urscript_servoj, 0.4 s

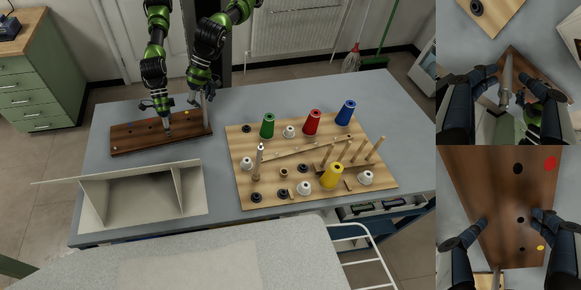R joints 11 -5 88 10 -44 164, 485 -284 38, 0 0 -100, -100 -1 0, 73, tips 0 -45 145, 12 45 146, -12 46 146. L joints -37 21 78 11 -64 162, 528 -137 175, -3 4 -100, 59 -80 -5, 34, tips 0 26 145, 12 -25 147, -12 -25 147. Torso joints 838. Base. Camera 1207 -209 813, -59 10 -80, 21 98 -4
servoj([0.1858, -0.0877, 1.5305, 0.1759, -0.7631, 2.8637]) # right
rq_move(107) # right
set_thumb([0.000, -0.045, 0.145]) # right
set_index([0.012, 0.045, 0.146]) # right
set_middle([-0.012, 0.046, 0.146]) # right
servoj([-0.6432, 0.3721, 1.3593, 0.1955, -1.1124, 2.8209]) # left
rq_move(187) # left
set_thumb([0.000, 0.026, 0.145]) # left
set_index([0.012, -0.025, 0.147]) # left
set_middle([-0.012, -0.025, 0.147]) # left
set_torso([0.838])
set_base([0.000, 0.000, 0.0000])

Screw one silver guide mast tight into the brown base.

servoj([0.1841, -0.0897, 1.5159, 0.1769, -0.7449, 2.8635]) # right
rq_move(108) # right
set_thumb([0.000, -0.045, 0.146]) # right
set_index([0.012, 0.044, 0.146]) # right
set_middle([-0.012, 0.044, 0.146]) # right
servoj([-0.6432, 0.3740, 1.3570, 0.1957, -1.1128, 2.8193]) # left
rq_move(208) # left
set_thumb([0.000, 0.021, 0.145]) # left
set_index([0.012, -0.020, 0.147]) # left
set_middle([-0.012, -0.020, 0.147]) # left
set_base([0.000, 0.000, 0.0002])
